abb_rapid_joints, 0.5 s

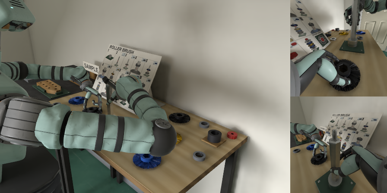R joints 73 56 -54 115 90 -50 74, 493 4 119, -30 61 -73, 89 45 1, 10, tips 15 23 105, 16 53 105, 6 38 53. L joints 59 66 -51 90 146 -70 -1, 506 182 21, -49 -41 -77, -64 77 0, 41, tips 13 -3 104, 13 -76 105, 5 -37 62. Torso joints 156. Base. Camera -31 -766 537, 63 67 -39, 73 -68 0
T_ROB_R: MoveAbsJ [73.4,55.9,-53.8,114.9,90.2,-50.3,73.5], vmax, fine, tool0;
T_ROB_R: g_MoveTo 10.3;
T_ROB_R: Set_thumb [14.9,22.7,104.6];
T_ROB_R: Set_index [16.2,53.4,105.3];
T_ROB_R: Set_middle [5.7,37.9,52.7];
T_ROB_L: MoveAbsJ [59.5,66.4,-51.2,89.7,146.0,-69.8,-0.7], vmax, fine, tool0;
T_ROB_L: g_MoveTo 41.0;
T_ROB_L: Set_thumb [13.1,-2.7,104.3];
T_ROB_L: Set_index [12.9,-75.8,105.1];
T_ROB_L: Set_middle [5.0,-36.7,62.2];
Set_torso [156.3];
Set_base [0.0,0.0,0.0];

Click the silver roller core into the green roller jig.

T_ROB_R: MoveAbsJ [73.1,55.8,-53.9,114.6,90.3,-50.0,73.1], vmax, fine, tool0;
T_ROB_R: g_MoveTo 0.0;
T_ROB_R: Set_thumb [16.5,25.1,103.6];
T_ROB_R: Set_index [17.2,50.7,104.4];
T_ROB_R: Set_middle [5.7,37.4,53.3];
T_ROB_L: MoveAbsJ [59.4,66.2,-51.3,90.0,145.6,-69.4,-0.6], vmax, fine, tool0;
T_ROB_L: g_MoveTo 31.9;
T_ROB_L: Set_thumb [13.1,-9.1,104.3];
T_ROB_L: Set_index [12.9,-69.3,105.1];
T_ROB_L: Set_middle [5.0,-36.6,62.9];
Set_base [0.0,0.1,0.0];
